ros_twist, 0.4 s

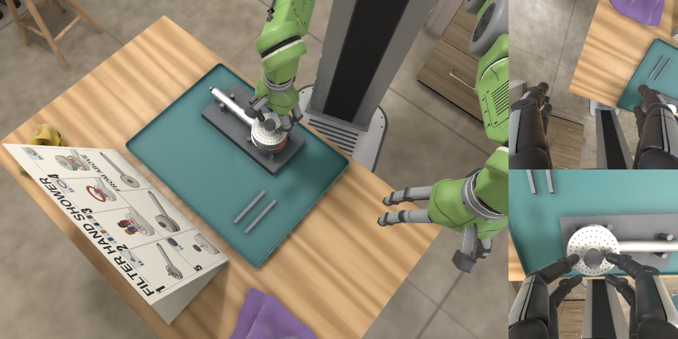R 432 -147 108, 0 0 -100, -36 -93 0, 38, tips 18 -27 147, 18 26 147, -18 26 147, -18 -26 146. L 632 189 294, 0 0 -100, 0 -100 0, 126, tips 18 74 147, 18 -74 147, -18 -74 147, -18 74 147. Base. Camera 869 -20 887, -35 -15 -92, -37 93 -1

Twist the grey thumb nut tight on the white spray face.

right_twist: {linear: {x: -0.003, y: -0.024, z: 0.001}, angular: {x: 0.01, y: 0.00, z: 1.43}}
right_gripper: {position: 0.038}
right_thumb: {thumb_x: 0.000, thumb_y: 0.000, thumb_z: 0.000}
right_index: {index_x: 0.000, index_y: 0.000, index_z: 0.000}
right_middle: {middle_x: 0.000, middle_y: 0.000, middle_z: 0.000}
right_ring: {ring_x: 0.000, ring_y: 0.000, ring_z: 0.000}
left_twist: {linear: {x: 0.000, y: 0.000, z: 0.000}, angular: {x: 0.00, y: 0.00, z: 0.00}}
left_gripper: {position: 0.126}
left_thumb: {thumb_x: 0.000, thumb_y: 0.000, thumb_z: 0.000}
left_index: {index_x: 0.000, index_y: 0.000, index_z: 0.000}
left_middle: {middle_x: 0.000, middle_y: 0.000, middle_z: 0.000}
left_ring: {ring_x: 0.000, ring_y: 0.000, ring_z: 0.000}
cmd_vel: {linear: {x: 0.000, y: 0.000}, angular: {z: 0.000}}
